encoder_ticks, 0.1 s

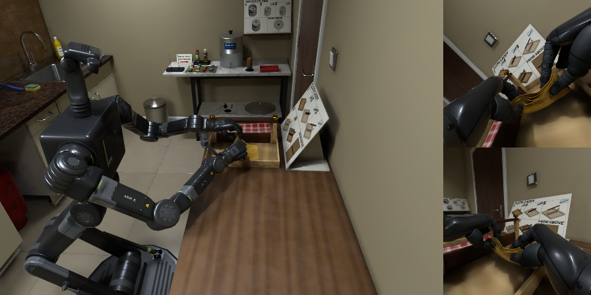R joints 53 -2 -62 71 18 -15 63, 557 248 80, 14 82 -55, 81 22 54, 0, tips 14 37 126, 25 51 126, 6 53 127, -10 43 56, -22 42 51. L joints 17 42 -13 116 0 -55 40, 560 337 80, 57 15 -80, -81 -7 -59, 1, tips 16 -41 123, 23 -56 125, 6 -56 125, -10 -43 56, -22 -42 51. Torso joints 254. Base. Camera 518 -932 833, -3 84 -54, 100 0 -4
2646,2027,1339,2850,2249,1877,2765,0,14,37,126,25,51,126,6,53,127,-10,43,56,-22,42,51,2241,2526,1899,3373,2052,1427,2507,1,16,-41,123,23,-56,125,6,-56,125,-10,-43,56,-22,-42,51,254,0,0,2048

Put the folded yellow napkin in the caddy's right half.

2621,2029,1339,2877,2185,1872,2804,0,16,57,119,22,42,123,6,43,122,-10,43,56,-21,41,51,2192,2529,1921,3395,2028,1449,2524,0,16,-48,120,22,-51,123,6,-52,122,-10,-43,56,-21,-41,52,254,0,0,2048
